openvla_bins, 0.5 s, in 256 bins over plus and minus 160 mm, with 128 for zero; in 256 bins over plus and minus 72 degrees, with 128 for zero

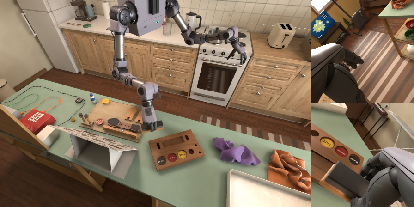R -17 134 896, 1 69 72, 21 70 -68, 34, tips 14 20 124, 22 69 126, 5 70 125, -12 43 56, -28 40 52. L 644 -345 1202, 1 70 72, -73 -48 48, 96, tips 15 12 123, 26 -105 124, 5 -106 125, -16 -106 122, -40 -102 103. Base. Camera 892, -1 -69 -72

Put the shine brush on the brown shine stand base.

128 128 128 128 128 128 52 128 128 128 128 128 128 128 128 128 128 128 128 128 128 128 128 128 128 128 128 128 255 128 128 128 128 128 128 128 128 128 128 128 128 128 128 128 153 134 136
